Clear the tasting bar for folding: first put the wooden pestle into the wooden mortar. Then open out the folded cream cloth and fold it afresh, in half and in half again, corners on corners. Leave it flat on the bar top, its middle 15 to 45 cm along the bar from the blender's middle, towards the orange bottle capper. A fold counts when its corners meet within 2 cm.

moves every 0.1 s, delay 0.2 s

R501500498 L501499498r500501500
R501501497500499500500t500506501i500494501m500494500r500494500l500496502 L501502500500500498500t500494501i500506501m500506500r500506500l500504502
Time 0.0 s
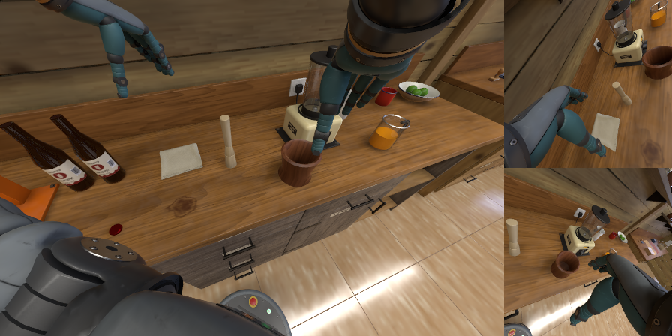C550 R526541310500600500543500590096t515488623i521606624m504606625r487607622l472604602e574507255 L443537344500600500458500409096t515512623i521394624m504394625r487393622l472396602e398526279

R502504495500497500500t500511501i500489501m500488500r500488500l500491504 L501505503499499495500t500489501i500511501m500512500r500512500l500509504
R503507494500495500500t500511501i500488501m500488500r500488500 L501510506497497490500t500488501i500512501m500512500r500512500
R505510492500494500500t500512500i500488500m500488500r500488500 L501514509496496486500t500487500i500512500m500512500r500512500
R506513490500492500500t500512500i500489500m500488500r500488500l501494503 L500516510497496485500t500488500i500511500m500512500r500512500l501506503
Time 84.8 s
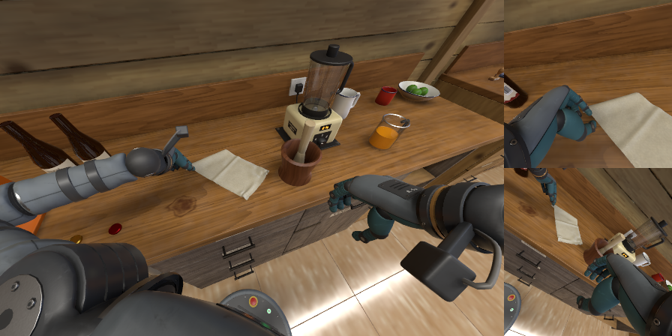C550 R541576286500600500466500594044t515518624i521576625m504576625r488577622l473579609e606540227 L440609349539588527561498421003t515467623i516441625m506456573r490459566l479461559e390559266

L479505509505502495500t500500501i500499500m500500501r500501500l501500500
L487507508504501497500t500501500m500500501r500500501l500500501
L498509505m500500501r500500501l500500501
L504507503
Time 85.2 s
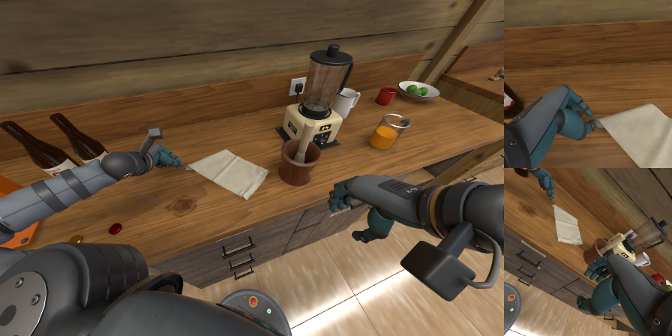C550 R542576286500600500466500594044t515518624i521576625m504576625r488577622l473579609e606540227 L430611354546583532557500418002t515466624i516442625m506456574r490460565l479461559e389560260

L503502500500500500500
L501499499
hold
hold
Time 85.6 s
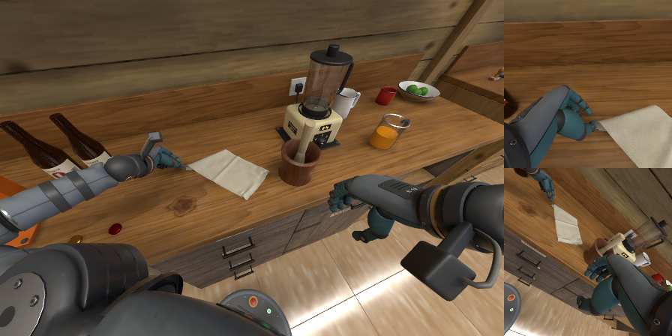C550 R542576286500600500466500594044t515518624i521576625m504576625r488577622l473579609e606540227 L430613356547582533557500418005t515468624i516439625m506456575r490460566l479461560e389560262

hold
hold
L502499499
hold
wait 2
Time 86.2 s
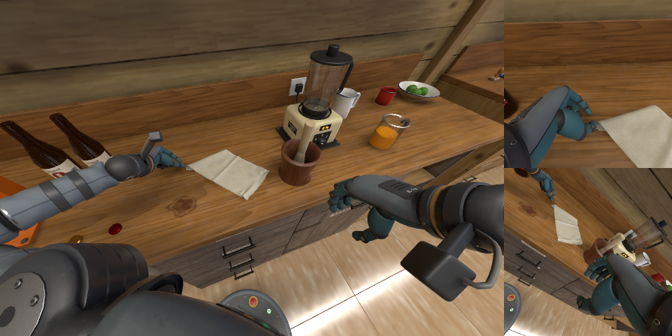C550 R542576286500600500466500594044t515518624i521576625m504576625r488577622l473579609e606540227 L431613356547582533557500418005t515468624i516439625m506456575r490460566l479461560e390560262

L501505499500498497500
L502510499500497494500
L502509499501498495500
L503506500501499498500
L504504501
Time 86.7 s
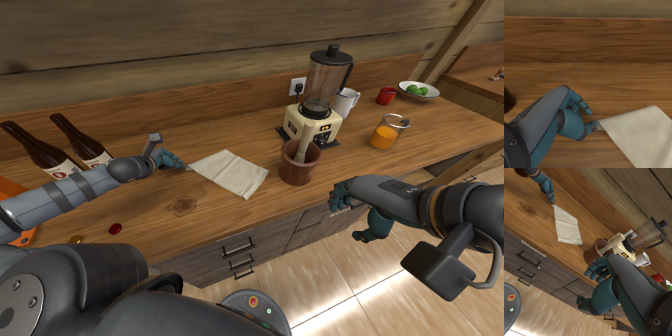C550 R542576286500600500466500594044t515518624i521576625m504576625r488577622l473579609e606540227 L431616356550580534559497419005t515468624i516439625m506456575r490460566l479461560e390561263

L504503502e501496510
L503503502e501495510
L504503502e501495510
hold
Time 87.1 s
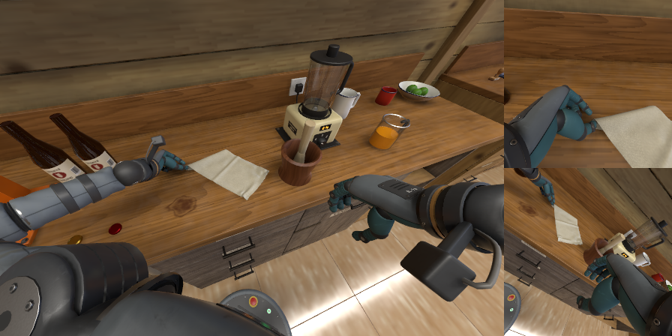C550 R542576286500600500466500594044t515518624i521576625m504576625r488577622l473579609e606540227 L433618357551579535560497420005t515468624i516439625m506456575r490460566l479461560e390560266

L501500499
hold
hold
hold
L501500499499504499500
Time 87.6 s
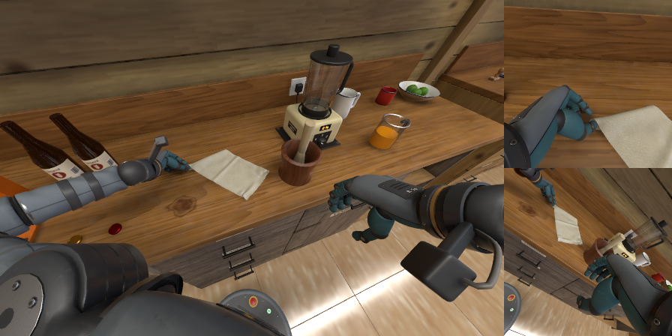C550 R542576286500600500466500594044t515518624i521576625m504576625r488577622l473579609e606540227 L434619358551579535560497420005t515468624i516439625m506456575r490460566l479461560e390559267

L501500500498508498500e500488507
L501500501497510498500
L501500501498509499500
L500499500499505500500
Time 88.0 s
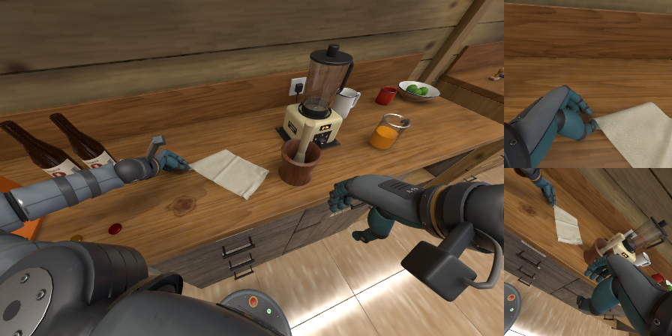C550 R542576286500600500466500594044t515518624i521576625m504576625r488577622l473579609e606540227 L434619358556579527551493415004t515468624i516440625m506456575r490460566l479461560e390555269

Li499498501
L501499499
hold
Lt500498500i500501500
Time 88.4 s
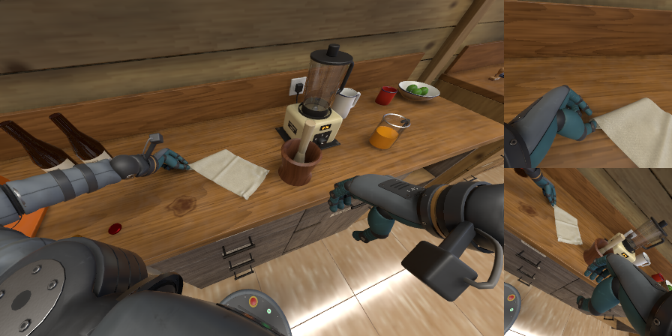C550 R542576286500600500466500594044t515518624i521576625m504576625r488577622l473579609e606540227 L434619358557579524548492412005t515468624i515439625m506456575r490460566l479461560e390554270

L501500498t500496500i501505500
hold
L501500497t500496500i501505500
L501499497t500496500i500505500
L501499497i500505500
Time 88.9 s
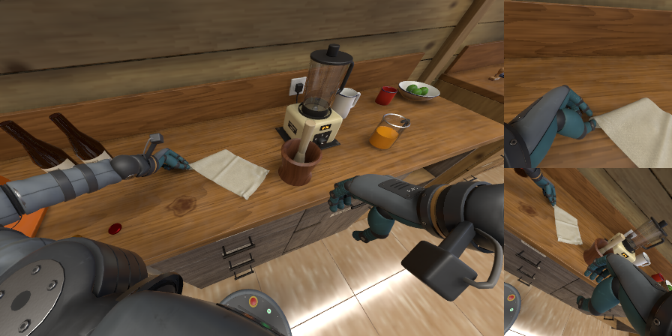C550 R542576286500600500466500594044t515518624i521576625m504576625r488577622l473579609e606540227 L434619358557579524548492412000t515464624i516444626m506456575r490460566l479461560e390554269

Lt500496500i501505499
L501499498t500496500i501506498
Lt500495500i501506498
Lt500493500
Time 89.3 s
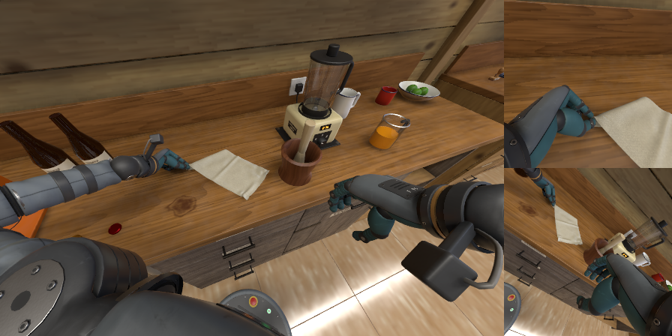C550 R542576286500600500466500594044t515518624i521576625m504576625r488577622l473579609e606540227 L434619357557579524548492412000t515462625i517447626m506456575r490460566l479461560e390554269

Lt500494498i501505499m500500499
Lt501489496i502510497m500500497r500500498l500500498
Lt501485494i502515495r500500497l501500497
Lm500500497r500500497
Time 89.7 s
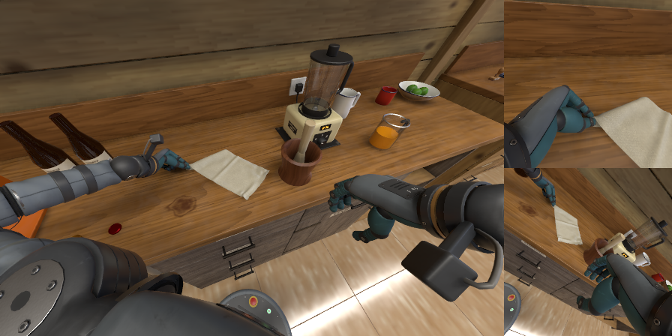C550 R542576286500600500466500594044t515518624i521576625m504576625r488577622l473579609e606540227 L435619357557579524548492412000t515461626i517447626m506456574r490460566l479461560e390554269

L500498499m500500497r500500497l501499497
L500495498m500500497r500500497
L499492497m500500497r500500497l500500498
L499490497m500500497r500500497l500500498
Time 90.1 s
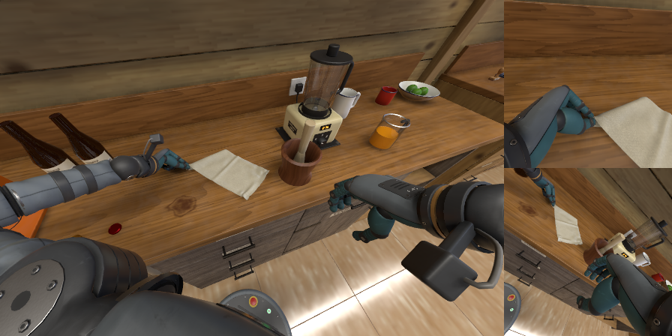C550 R542576286500600500466500594044t515518624i521576625m504576625r488577622l473579609e606540227 L434618357557579524548492412000t515461625i516448626m506456570r490460562l479460556e390554269

L499489498m500500497l500500498
L499490498m500500497r500499497l500499498
L499492498m500500497l500499498
L500495498
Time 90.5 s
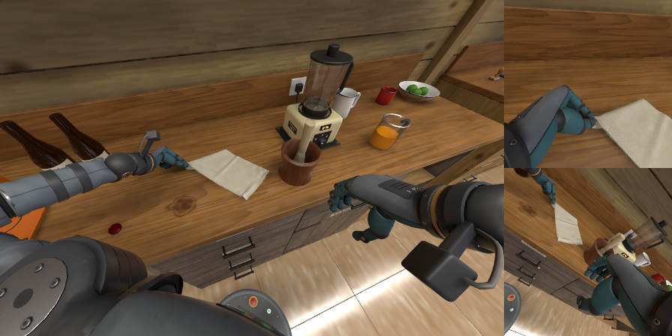C550 R542576286500600500466500594044t515518624i521576625m504576625r488577622l473579609e606540227 L434615357557579524548492412000t515461625i516448626m506456566r490460559l479460553e389553267

Lm500499498r499499499l500499499
Ll500499499
Lr500499499
L501497499500501500500r500499499
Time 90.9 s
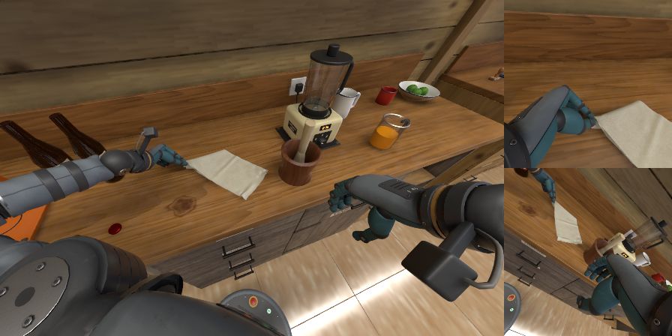C550 R542576286500600500466500594044t515518624i521576625m504576625r488577622l473579609e606540227 L434613357557579524548492412000t515461625i516448626m506455563r490459557l478459551e389553266

L503490498500503501500
L505483498501505503500r500499499
L507479498501506504500
L508478498501507505500
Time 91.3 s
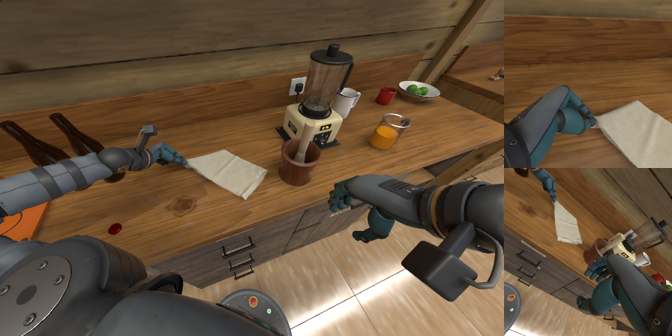C550 R542576286500600500466500594044t515518624i521576625m504576625r488577622l473579609e606540227 L435609356556580522544494411000t515461625i516448626m506455563r490458556l478458551e389552265

L507478498501507505500
L507478497501507504500
L507478497500507504500
L507478498500507504500
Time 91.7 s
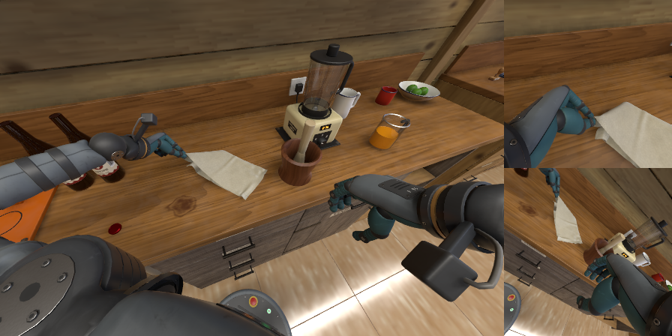C550 R542576286500600500466500594044t515518624i521576625m504576625r488577622l473579609e606540227 L438599356552584517534498406000t515461625i516448626m506455563r490457556l478458551e389550265

L507479498501506504500
L506483498501505503500
L504490498
L502496499500501500500
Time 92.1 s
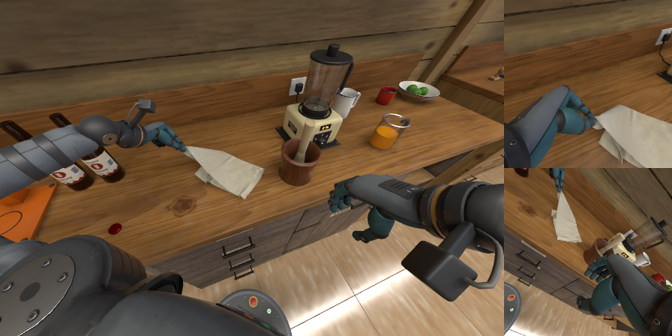C550 R542576286500600500466500594044t515518624i521576625m504576625r488577622l473579609e606540227 L440592355549586513526500404000t515461625i516448626m506455563r490457556l478458551e389549266

hold
L500500499
hold
Rt500499500i500502500
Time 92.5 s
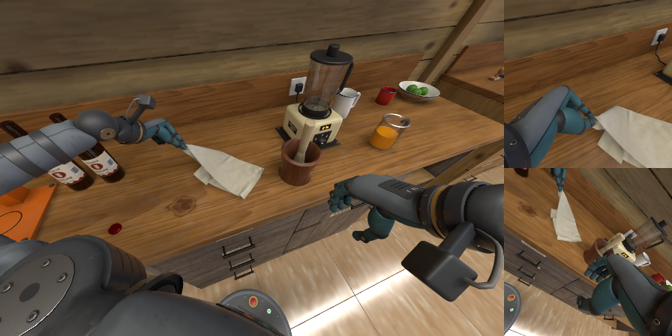C550 R542576286500600500466500594044t515518624i521576625m504576625r488577622l473579609e606540227 L440591355549586513525500403000t515461625i516448626m506455563r490457556l478458551e389549266

Rt500493502i501509502m500505501r500494498l500499500
Rt500482502i501516502m501515502r501477487l502484497
Rt500478500i502524499m502524500r502466467l506465481
Rt500478497i502520497m502524499r502472453l506462460
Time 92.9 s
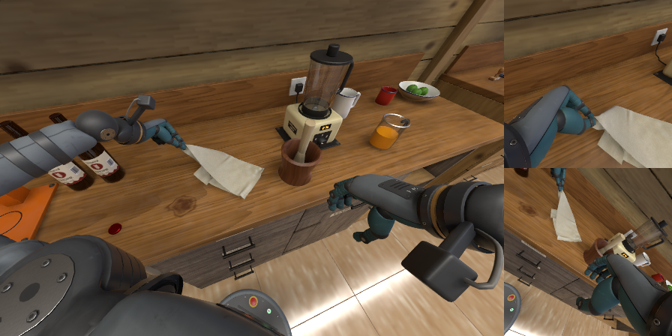C550 R541576286500600500466500594059t515510626i522585627m504582626r488568618l473574609e606540227 L440591355549586513526500403000t515461625i516448626m506455563r490457556l478458551e389549266

Rr501486463l503478458
Rr501497482
Rl500501489
Ri500501500r500500498l500501496
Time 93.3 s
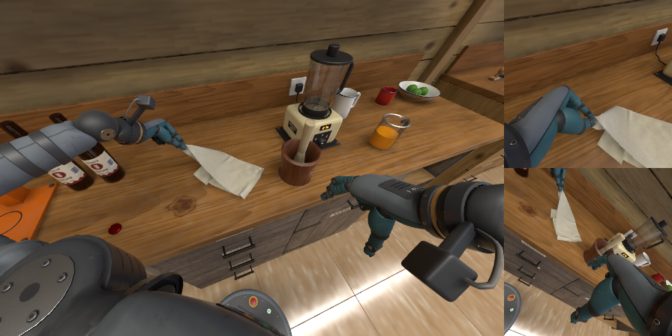C550 R542576286500600500466500594096t515489623i524605624m506606626r490540571l479538565e606540227 L440591355549586513526500403000t515461625i516448626m506455563r490457556l478458551e389549266

R500501500t500508502i500494501m500497500r500501495l500501497
R495506506500501502500t500514502i500487501m500492500r500501496 L502497498500500501500
R488512514501503503500t500516501i500486501m500488500 L503495496500501501500
R482518523501504504500t500512500i500489500m500488500 L505494496
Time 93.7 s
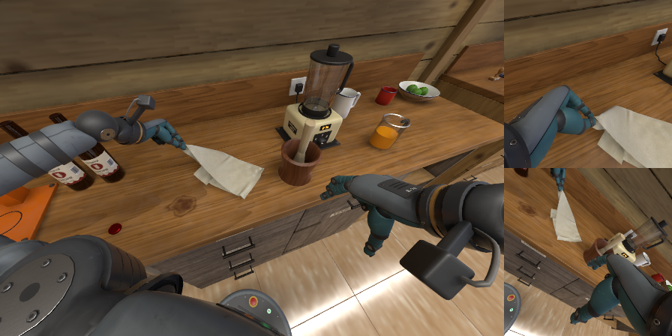C550 R541577287499600500467500594091t515495624i524598626m506603625r490540567l478539560e606541229 L440591355548587512526500403000t515461625i516448626m506455563r490457556l478458551e389549266

R477523530501505506500t500510500i500488500m500488500 L505493495500501501500
R475525532502506507500t500512500i500489500m500488500 L507491493500502501500
R474526532503506507500t500513500i500489500m500488500 L509489492500503501500
R473525531503506507500t500504500i500495500m500488500 L510488491500503501500
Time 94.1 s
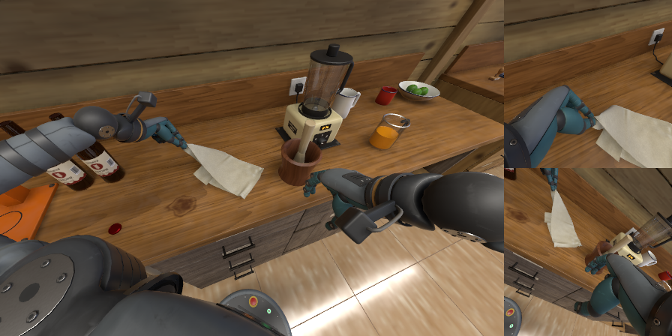C550 R531587300491600501474496596060t515510625i524583626m506587625r490540566l478539560e601546243 L443588353547587511524500403000t515461625i516448626m506455563r490457556l478458551e389549266

R473524530502506507500t500502500i500495500m500495500 L511488490500503501500
R474520524503508507500t500502500i500497500m500495500 L511487490500503501500
R476515517505511507500t500505499i500496499m500498499r500500499 L511486491500503501500
R478511512507513508500t500501500i500499500m500498500 L511487491500502501500
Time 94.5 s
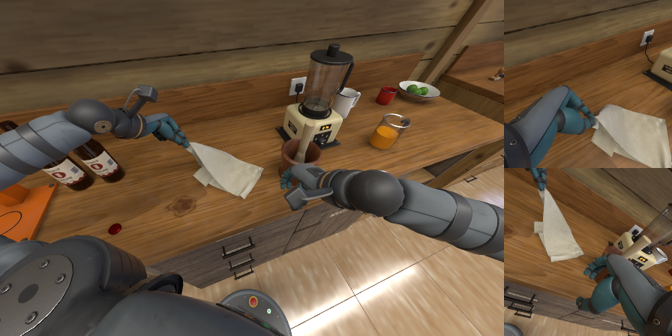C550 R519597313481598506484491598045t515517625i524576626m506577625r490540566l478539560e593555257 L447583349546588509519500402000t515461625i516448626m506455563r490457556l478458551e389549266

R479509508508514508500t500503500i500498500m500498500 L511487490500503502500
R479508506507515508500t501509499i500495500m500495499r500500498l501500498 L511487490
R478507506507514508500t500501500i500501500m501500500r500500501l501500500 L511487490499503501500
R477507506507514508500t500498500i500502500m500501500r500500501e474519515 L511487491499503501500e502503509
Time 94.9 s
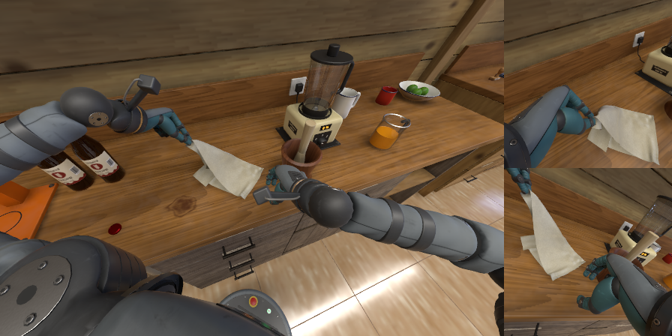C550 R507602319472593522509480598033t516524624i524571625m506572625r490540565l479539559e585565264 L452577345545589507516500401000t515461625i516448626m506455563r490457556l478458551e390549268

R476507505507515508500l500500501e471501521 L511487491500503501500
R476507505507514508500t500497500e467471529 L511488491500503501500
R477507505507514508500e460458531 L509489491500503501500
R479507506506515508500e455469525 L508491493500502501500
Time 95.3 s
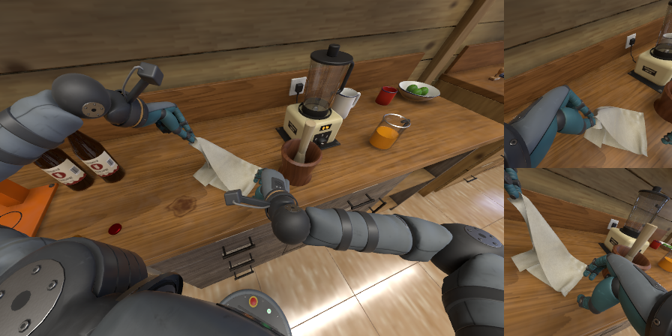C550 R497605322468588536529473592039t515520624i524574625m506574625r490540566l479539560e572564273 L456572342544590505511500401000t515461625i516448626m506455563r490457556l478458551e391550271

R479506505506514508500e456488517 L507492493
R482505504505512507500e465501510 L506493494500501501500
R486503502504509505500e475506505 L505494495
R493502500502505503500e486504502 L504496497500501500500
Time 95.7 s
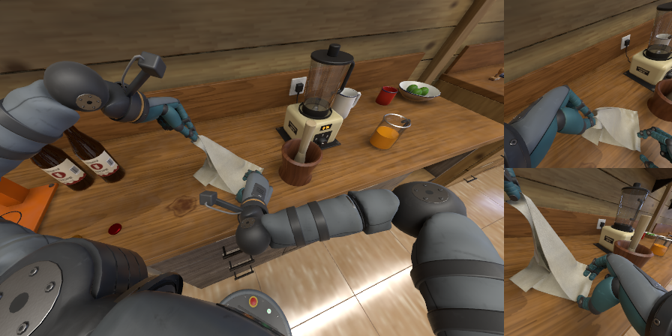C550 R488607325467580550550470581040t515519624i524574625m506574625r490540566l479539560e555557281 L459569340542591504509500400000t515461625i516448626m506455563r490457556l478458551e392550273

Re495500501
hold
hold
hold
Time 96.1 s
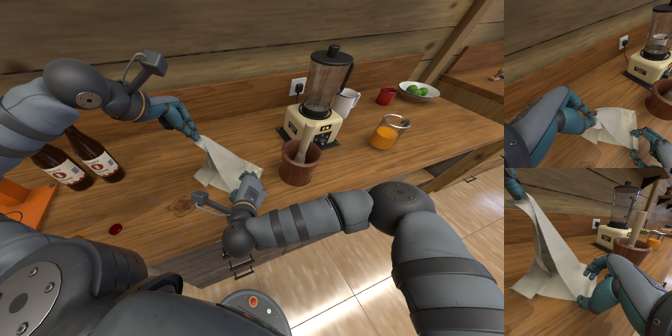C550 R486608326468578553555470578040t515519624i524574625m506574625r490540566l479539560e551558281 L460568339542591504508500400000t515461625i516448626m506455563r490457556l478458551e392550274

hold
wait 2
L500493499
L500487499
L501484498
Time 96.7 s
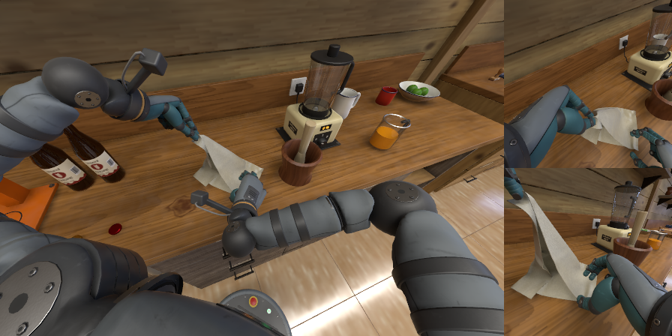C550 R486608326467578553555470578040t515519624i524574625m506574625r490540566l479539560e551558281 L460567339542591504509500400000t515461625i516448626m506455563r490457556l478458551e392549274

L501485498
L501491498
L501497498
hold
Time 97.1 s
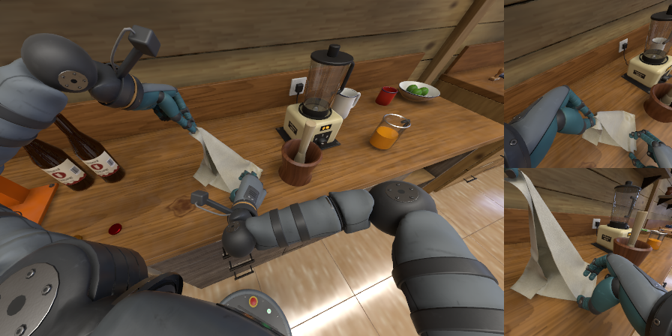C550 R486608326468578553555470578040t515519624i524574625m506574625r490540566l479539560e551558281 L460562339542591504508500400000t515461625i516448626m506455563r490457556l478458551e393549277

hold
hold
hold
R498506499500499497500
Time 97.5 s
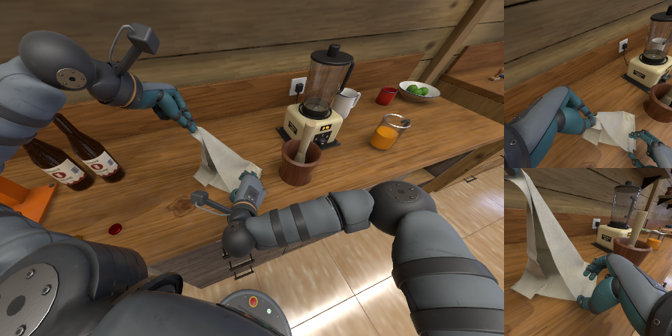C550 R486608326467578553555470578040t515519624i524574625m506574625r490540566l479539560e551558281 L460562339542591504508500400000t515461625i516448626m506455563r490457556l478458551e393549277

R495513499499498494500e491509500
R493516499498498493500e488512500
R494515499498498493500e488510500
R497511502499499495500
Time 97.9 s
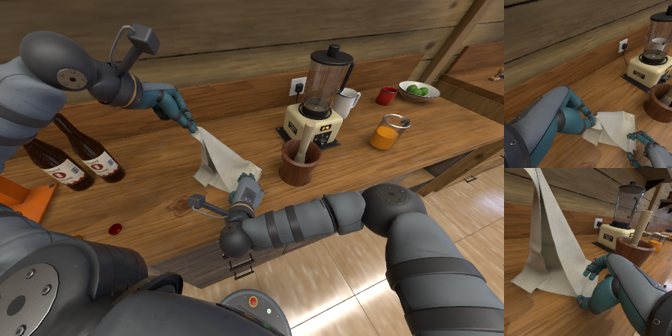C550 R484614326473582551550467580040t515519624i524574625m506574625r490540566l479539560e548560281 L460562339542591504508500400000t515461625i516448626m506455563r490457556l478458551e393549277

R501506506499500498500
R504503507
R504501507
R503500504
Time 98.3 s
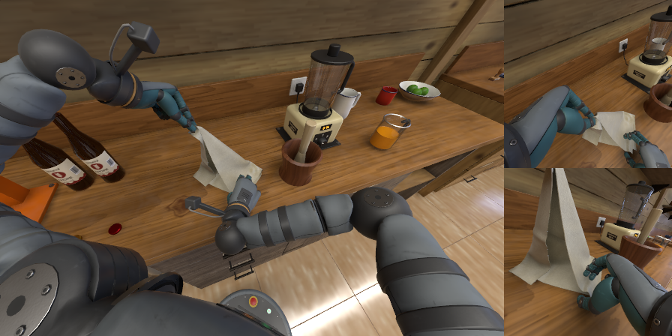C550 R484616328475584549548467581040t515519624i524574625m506574625r490540566l479539560e546562281 L460561339542591504508500400000t515461625i516448626m506455563r490457556l478458551e393549277

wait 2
Rt499501500
R500500498t499505500i500495500m500496500
hold
R499500498t500504500i500495500m500496500
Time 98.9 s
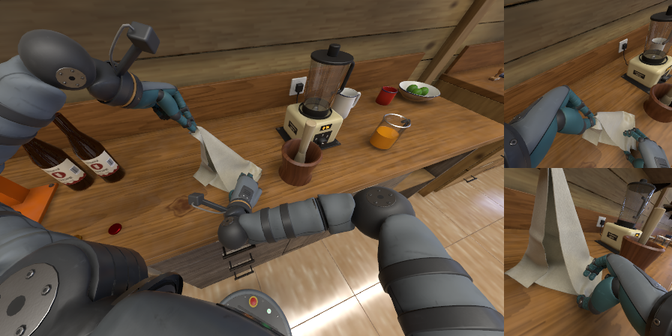C550 R485617330475584549548467581039t515520624i524574625m506574625r490540566l479539560e547562281 L460561339542591504508500400000t515461625i516448626m506455563r490457556l478458551e393549277

R499501498t500504500i500495500m500496500
Ri500495500m500496500
R500500498t500504500i500495500m500496500
R500500498t500504500i500495500m500496500
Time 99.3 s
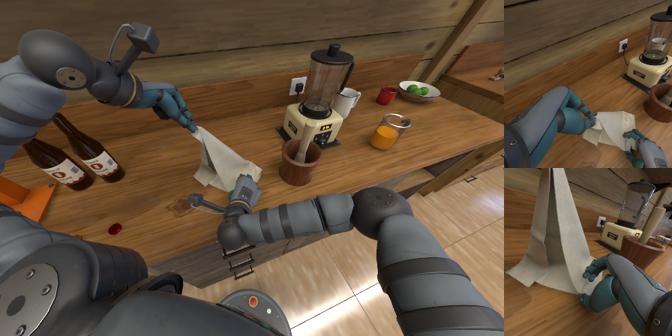C550 R485617329475584549548467581027t515525624i524567625m506568625r490540566l479539560e546562281 L460561339542591504508500400000t515461625i516448626m506455563r490457556l478458551e393549277

R499500497t500504500i500495500m500496500
R499499497t500504500i500495500m500496500
R499499496t500504500i500495500m500495500
R499499496t500504500i500495500m500495500
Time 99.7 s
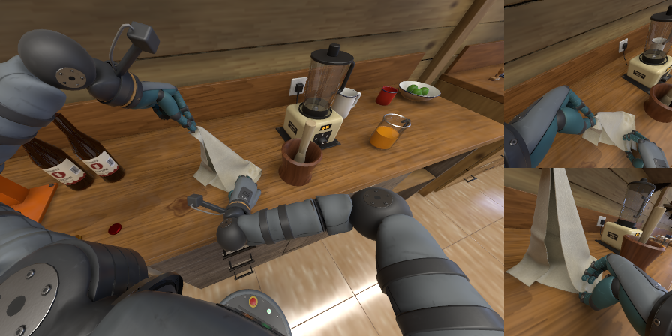C550 R484617329475584549548467581017t515530624i524561626m506563625r490540566l479539560e546562281 L460561339542591504508500400000t515461625i516448626m506455563r490457556l478458551e393549277

R499499496t500504500i500494500m500495500
R499499496t500504500i500494500m500495500
R499499496t500504500i500494500m500495500
R499499496t500504500i500494499m500495500
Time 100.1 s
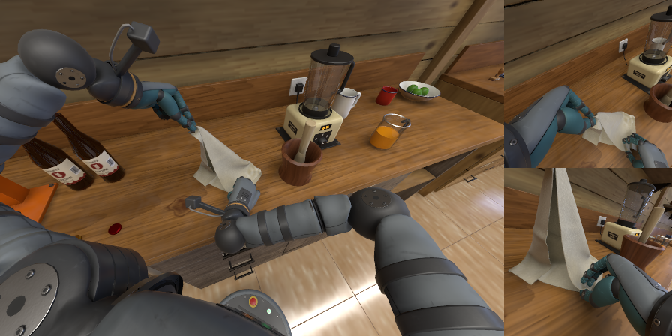C550 R484617328475584549548467581007t515535624i524555626m506557625r490540566l479539560e545562281 L460561339542591504508500400000t515461625i516448626m506455563r490457556l478458551e393549277

R499499497t500504500i500494498m500495500
R500499498t500505500i500496499m500495500
R501498498t500506500m500495500
Rt500507499
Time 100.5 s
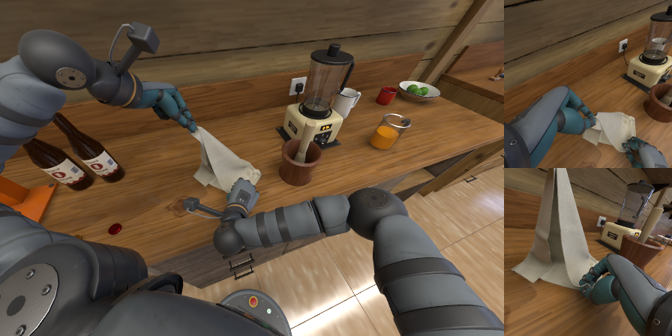C550 R483617327475584549548467581000t515538625i525549625m506551626r490540566l479539560e545562281 L460561339542591504508500400000t515461625i516448626m506455563r490457556l478458551e393549277

Rt500507499i499498499m500498499
Rt501509497i498496498m500495497r500500499
Rt501513495i497494498m500493496r500500497l500500498
Rt502516494i497493497m499491495l501500497
